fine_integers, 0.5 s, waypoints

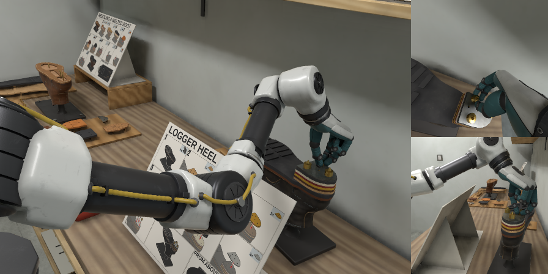R 520 -627 236, 0 0 -100, 49 -87 0, 5, tips 9 37 123, 24 59 125, 5 54 122, -10 42 56, -22 42 51. Base. Camera -270 -427 658, 89 9 -44, 12 -99 4
51976,-62706,23648,-30387,-7880,-84,479,931,3674,12313,2393,5947,12495,536,5360,12232,-1021,4170,5631,-2194,4199,5110,0,0,0

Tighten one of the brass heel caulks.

52189,-62388,23766,-31388,1142,-46,0,2350,5385,11654,2215,4931,12106,541,5043,12084,-1004,4352,5553,-2150,4171,5134,-14,-2,-4
